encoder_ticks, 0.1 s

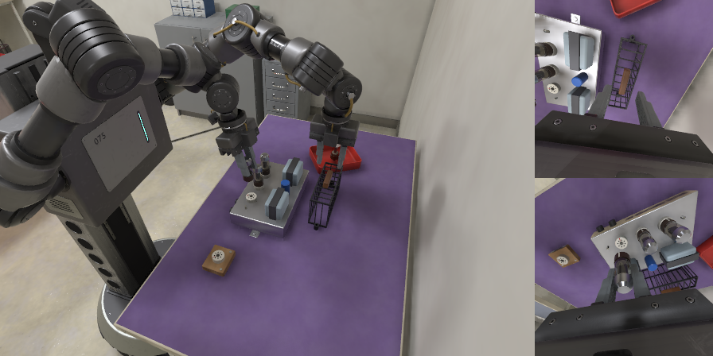R joints 138 -14 -112 98 -57 29 -146, 448 73 166, 24 -4 -97, 18 98 0, 25. L joints 122 1 -134 56 -73 50 48, 644 159 171, 0 0 -100, 100 -3 0, 44. Torso joints 580. Camera 722 -500 700, -27 69 -67, 94 34 -3
3620,1888,774,3167,1399,2381,387,25,3439,2062,527,2691,1215,2616,2597,44,580

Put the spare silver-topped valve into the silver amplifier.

3615,1885,768,3169,1403,2375,391,0,3440,2062,526,2690,1215,2618,2597,44,579
